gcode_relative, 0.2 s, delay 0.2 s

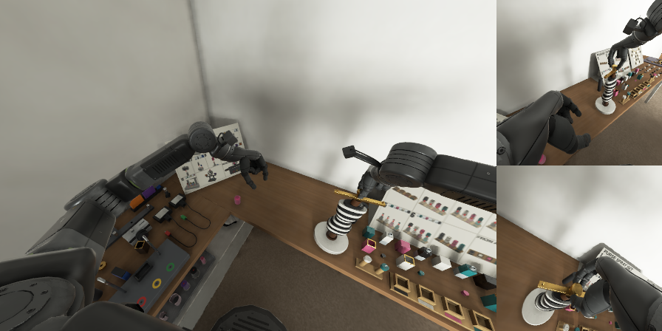R 495 -241 1084, 0 1 -100, 92 -39 0, 19, tips 15 29 124, 24 63 125, 6 64 125, -10 41 58, -21 40 53. L 434 83 1106, -28 -47 -84, -86 52 0, 23, tips 15 -21 125, 15 -73 126, 6 -43 74, -10 -40 66, -21 -39 60. Base. Head 15 42. Camera 73 22 1496, 72 20 -66, 26 -97 0

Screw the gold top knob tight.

T1 G91 G1 X-0.3 Y0.3 Z0.1 A0.0 B0.0 C-22.5 S4.5
T1 M100 (ring) -1.0 0.7 -0.2
T2 G91 G1 X0.1 Y0.3 Z-0.1 A0.0 B0.0 C0.0 S22.6
